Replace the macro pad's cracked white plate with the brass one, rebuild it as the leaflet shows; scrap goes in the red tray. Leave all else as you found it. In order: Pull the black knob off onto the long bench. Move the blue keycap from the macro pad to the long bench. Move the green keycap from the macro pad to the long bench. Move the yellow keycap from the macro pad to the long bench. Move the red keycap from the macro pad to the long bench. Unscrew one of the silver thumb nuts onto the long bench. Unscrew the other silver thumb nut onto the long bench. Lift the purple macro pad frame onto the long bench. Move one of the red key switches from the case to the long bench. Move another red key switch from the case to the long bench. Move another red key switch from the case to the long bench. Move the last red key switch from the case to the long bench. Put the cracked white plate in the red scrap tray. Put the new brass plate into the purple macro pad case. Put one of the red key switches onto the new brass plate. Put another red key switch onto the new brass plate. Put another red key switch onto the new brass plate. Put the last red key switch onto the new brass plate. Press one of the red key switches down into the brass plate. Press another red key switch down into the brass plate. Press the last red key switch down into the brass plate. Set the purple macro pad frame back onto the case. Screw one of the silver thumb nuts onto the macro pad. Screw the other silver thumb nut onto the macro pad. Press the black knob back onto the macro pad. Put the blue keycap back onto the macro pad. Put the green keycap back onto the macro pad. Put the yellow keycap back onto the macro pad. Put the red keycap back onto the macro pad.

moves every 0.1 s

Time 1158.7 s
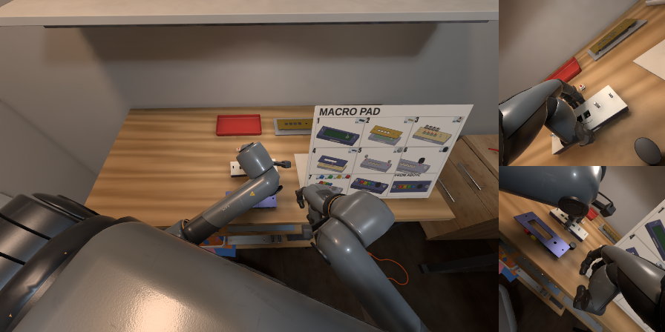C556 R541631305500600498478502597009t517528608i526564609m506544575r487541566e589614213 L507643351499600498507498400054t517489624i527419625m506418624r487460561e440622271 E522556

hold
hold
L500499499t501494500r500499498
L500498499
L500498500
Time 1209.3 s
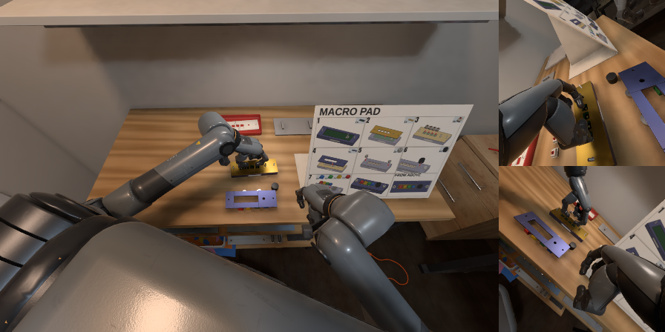C556 R541631305500600498478502597009t517528608i526564609m506544575r487541566e589614213 L503642350496600499404496471010t517472607i526434609m506457569r487459561e413607288 E522556

Li500500499m500500503r500501503
Lm500500504r500501504
L500497500i500501500m500500504
L499491500r500500502
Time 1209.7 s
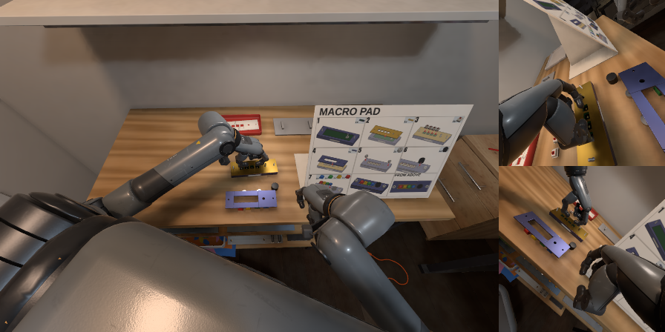C556 R541631305500600498478502597009t517528608i526564609m506544575r487541566e589614213 L503642350496600498404496471010t517472607i526434608m506457573r487460565e413607289 E522556

L494485500
L486483501501501500500r500500501
L478487502
L472494503500501500500
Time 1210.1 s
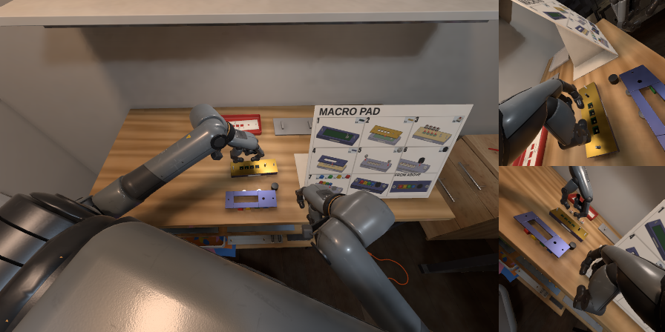C556 R541631305500600498478502597009t517528608i526564609m506544575r487541566e589614213 L497635350496600500404496472010t517472607i526435609m506457574r487460566e409604288 E522556

L469498504500502500500
L469500504
L470499504500501500500
L470498504500501500500
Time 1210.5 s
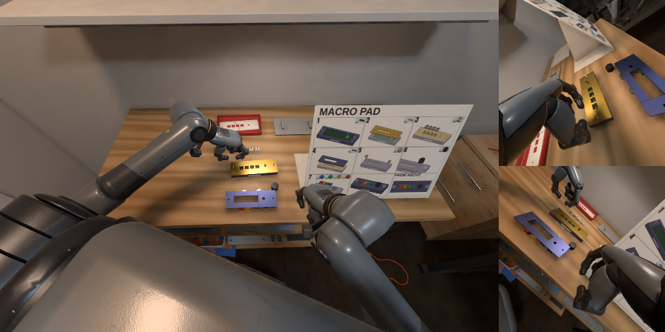C556 R541631305500600498478502597009t517528608i526564609m506544575r487541566e589614213 L484635352496600500404496474010t517472607i526435609m506457574r487460566e402600283 E522556

L470497504500502500500
L470497504
L471498504500501501500
L471498503500501501500
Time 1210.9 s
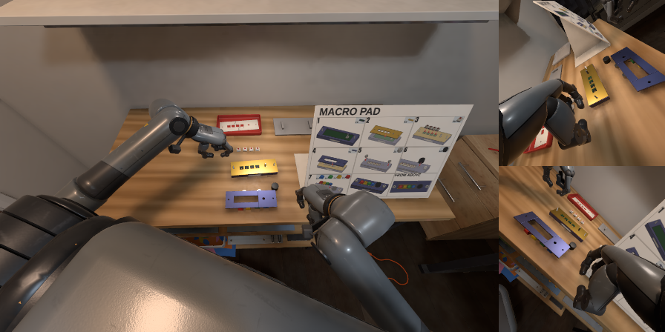C556 R541631305500600498478502597009t517528608i526564609m506544575r487541566e589614213 L471634354496600500403496476010t517472607i526435609m506457574r487460566e397596279 E522556

L470499503500501500500e494496490
L470502503500501500500
L471505503
L470506504
